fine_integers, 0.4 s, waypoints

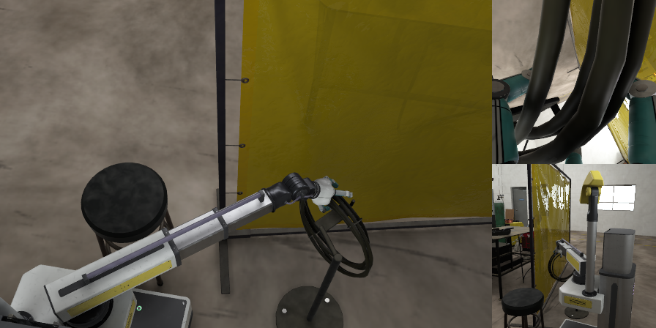R 587 -733 718, 36 -66 -66, 68 -30 67, 65, tips 0 -47 147, 33 19 147, -32 19 147. Camera -366 -501 2379, 52 6 -85, 16 -99 3
58724,-73268,71769,20279,10646,143,6512,0,-4683,14702,3255,1860,14711,-3246,1852,14711

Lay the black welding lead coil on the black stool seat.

58721,-73271,71769,20295,10654,145,4984,0,-3523,14556,2144,1224,14371,-2104,1228,14372
